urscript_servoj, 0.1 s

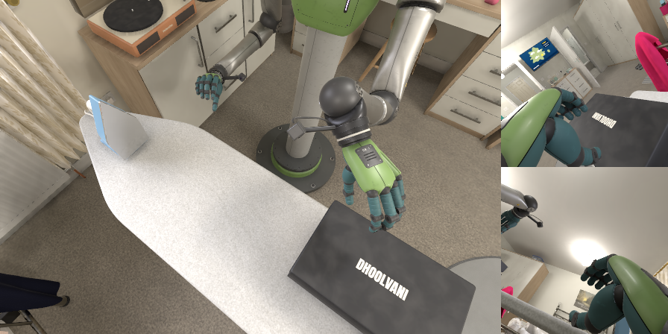R joints -17 4 12 99 143 -52 -127, 461 -206 920, 87 47 -14, 12 6 99, 52, tips 15 14 124, 21 80 125, 4 81 125, -13 80 122, -28 83 109. L joints 44 9 -16 95 143 98 -134, 663 314 1097, 30 35 -89, -54 -71 -46, 62, tips 15 -8 124, 21 -85 126, 4 -85 125, -12 -85 122, -27 -88 109. Camera 900 217 1588, -39 -25 -89, -51 86 -2
servoj([-0.2978, 0.0682, 0.2042, 1.7353, 2.4886, -0.9061, -2.2122]) # right
rq_move(117) # right
set_thumb([0.015, 0.014, 0.124]) # right
set_index([0.021, 0.080, 0.125]) # right
set_middle([0.004, 0.081, 0.125]) # right
set_ring([-0.013, 0.080, 0.122]) # right
set_little([-0.028, 0.083, 0.109]) # right
servoj([0.7666, 0.1553, -0.2795, 1.6613, 2.4999, 1.7022, -2.3386]) # left
rq_move(90) # left
set_thumb([0.015, -0.008, 0.124]) # left
set_index([0.021, -0.085, 0.126]) # left
set_middle([0.004, -0.085, 0.125]) # left
set_ring([-0.012, -0.085, 0.122]) # left
set_little([-0.027, -0.088, 0.109]) # left

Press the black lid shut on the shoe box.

rq_move(116) # right
set_thumb([0.015, 0.013, 0.124]) # right
set_ring([-0.013, 0.081, 0.122]) # right
set_little([-0.027, 0.082, 0.109]) # right
servoj([0.7112, 0.1354, -0.3822, 1.7787, 2.3888, 1.7391, -2.3323]) # left
rq_move(91) # left
set_thumb([0.015, -0.009, 0.124]) # left
set_ring([-0.013, -0.085, 0.122]) # left
